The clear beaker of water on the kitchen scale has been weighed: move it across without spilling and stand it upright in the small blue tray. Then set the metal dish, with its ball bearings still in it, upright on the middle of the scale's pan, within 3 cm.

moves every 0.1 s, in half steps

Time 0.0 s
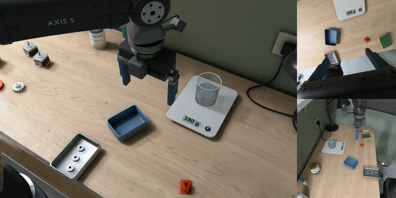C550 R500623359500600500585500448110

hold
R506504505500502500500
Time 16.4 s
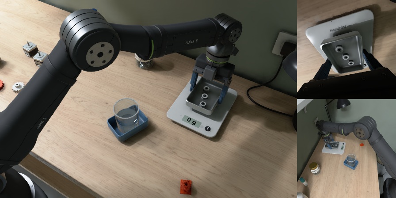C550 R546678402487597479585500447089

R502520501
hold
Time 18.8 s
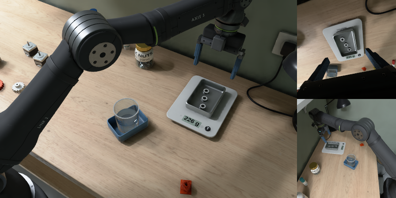C550 R549654408487597479585500447110

hold
hold
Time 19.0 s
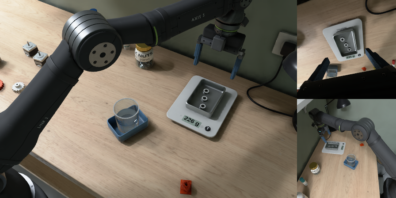C550 R549654408487597479585500447110

hold
hold
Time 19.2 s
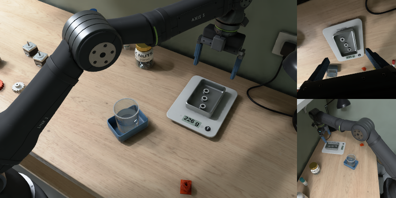C550 R549654408487597479585500447110

hold
hold
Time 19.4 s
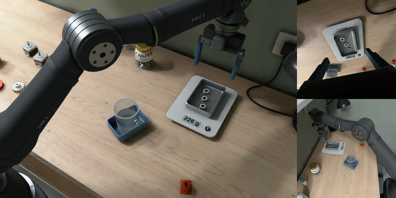C550 R549654408487597479585500447110

hold
hold
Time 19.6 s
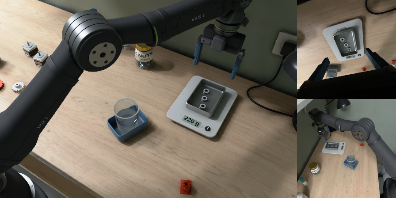C550 R549654408487597479585500447110

hold
hold
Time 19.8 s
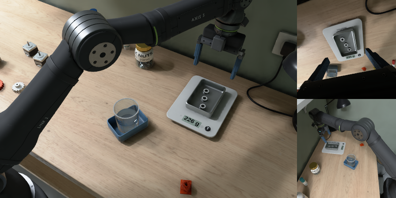C550 R549654408487597479585500447110

hold
hold
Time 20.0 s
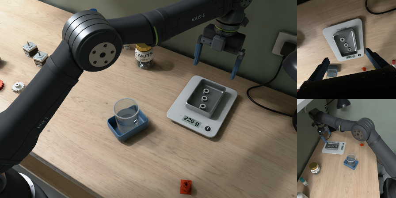C550 R549654408487597479585500447110

done
